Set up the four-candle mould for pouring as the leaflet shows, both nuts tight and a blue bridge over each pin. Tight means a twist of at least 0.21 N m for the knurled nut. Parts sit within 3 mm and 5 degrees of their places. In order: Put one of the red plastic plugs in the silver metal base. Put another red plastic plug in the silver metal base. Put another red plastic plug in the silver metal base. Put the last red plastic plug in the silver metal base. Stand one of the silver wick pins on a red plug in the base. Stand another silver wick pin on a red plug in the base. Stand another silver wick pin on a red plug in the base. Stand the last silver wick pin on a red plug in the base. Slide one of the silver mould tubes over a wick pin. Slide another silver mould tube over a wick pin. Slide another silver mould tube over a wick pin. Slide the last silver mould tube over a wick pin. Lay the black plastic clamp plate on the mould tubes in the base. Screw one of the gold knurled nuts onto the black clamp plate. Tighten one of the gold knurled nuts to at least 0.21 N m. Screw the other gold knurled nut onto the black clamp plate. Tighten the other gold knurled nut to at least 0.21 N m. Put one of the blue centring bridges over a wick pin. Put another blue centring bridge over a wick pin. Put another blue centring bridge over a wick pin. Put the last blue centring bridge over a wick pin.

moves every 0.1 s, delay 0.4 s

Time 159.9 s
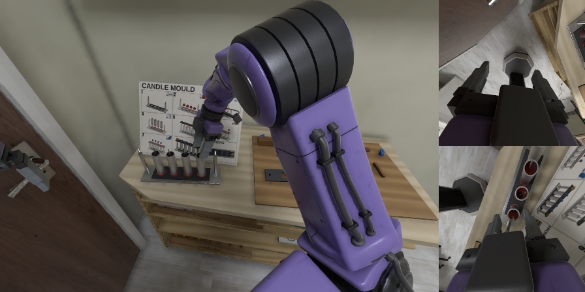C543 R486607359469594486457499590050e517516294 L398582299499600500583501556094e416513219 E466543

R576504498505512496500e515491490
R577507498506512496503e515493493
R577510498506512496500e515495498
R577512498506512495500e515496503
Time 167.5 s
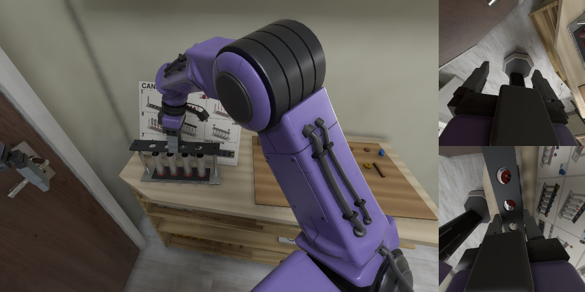C543 R463606361486599493505507600048e512521299 L398582299499600500583501556094e416513219 E466543

R501506499500500499500
R502507499
R501507500500500500500
R502507500500500501500
R502507501500500502500
R502507501500500502500
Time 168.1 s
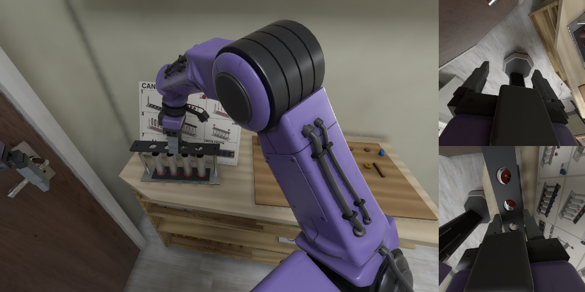C543 R463607361486599493505507600048e512521299 L398582299499600500583501556094e416513219 E466543

R501507501500500502500
R501507500
R501507500501500501500
R501507500502500499500
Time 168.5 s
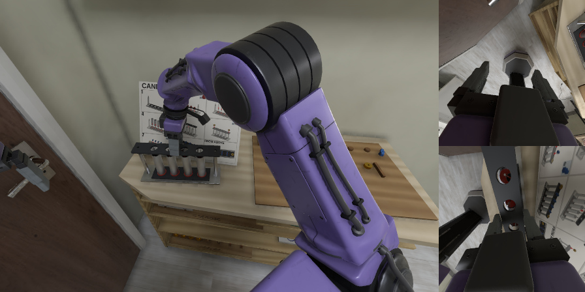C543 R463610361485599493505508600048e512521300 L398582299499600500583501556094e416513219 E466543

R501507500503500499500
R500506499504500498500
R500507499504500497500e497499496
R500508499504500497500e498499497
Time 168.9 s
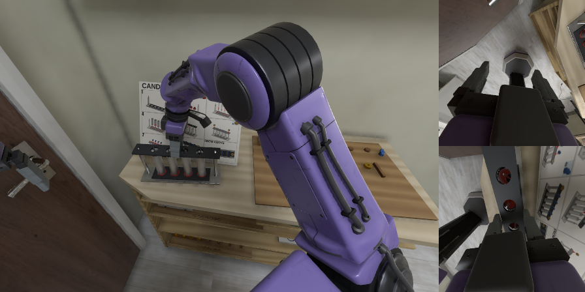C543 R463612361483598494505507600048e512522300 L398582299499600500583501556094e416513219 E466543

R499508499503500497500e499500500
R500500501499500501500e500501501
hold
hold
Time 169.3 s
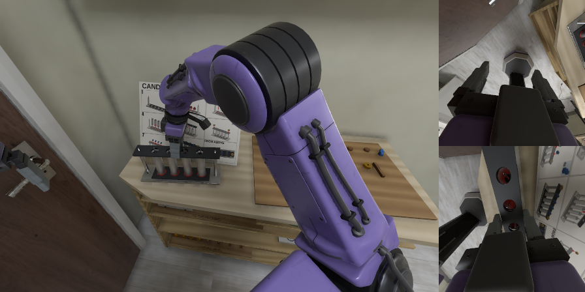C543 R463612362485599499505502600048e511521299 L398582299499600500583501556094e416513219 E466543

hold
hold
hold
R500499502499500501500
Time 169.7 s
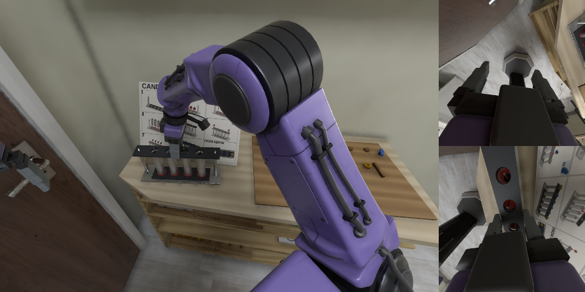C543 R463612361485599498505503600048e512521298 L398582299499600500583501556094e416513219 E466543

R501497502498500502500
R501497503497500503500
R501498503497500503500
R501500503
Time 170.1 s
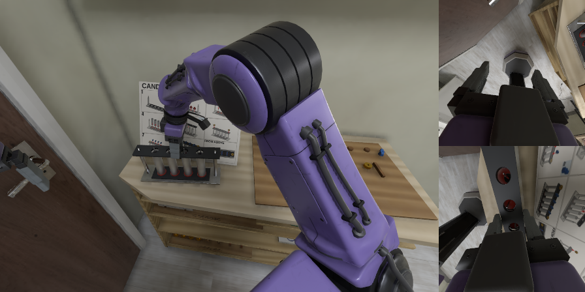C543 R463612362485599498505503600048e512521299 L398582299499600500583501556094e416513219 E466543

R501503503
R501505502501500501500
R500507502502500500500
R500508501504500499500
